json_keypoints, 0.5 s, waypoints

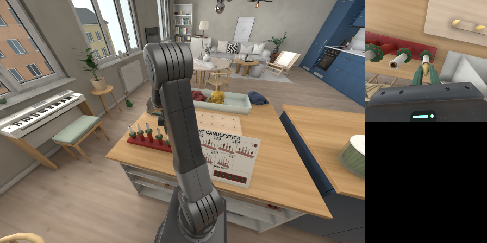R 444 259 179, 0 0 -100, 30 -95 0, 17. Base. Head 15 40. Camera -87 23 755, 74 19 -64, 25 -97 0
{"arm": {"points": [444.3, 259.1, 298.7, 438.8, 276.9, 178.7, 449.9, 241.6, 178.7]}, "base": [0.0, 0.0, 0.000], "head": [0.256, 0.700]}

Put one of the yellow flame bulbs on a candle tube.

{"arm": {"points": [444.9, 260.0, 295.2, 443.5, 273.7, 175.1, 446.7, 244.9, 175.2]}, "base": [-0.1, 0.0, 0.000], "head": [0.253, 0.700]}
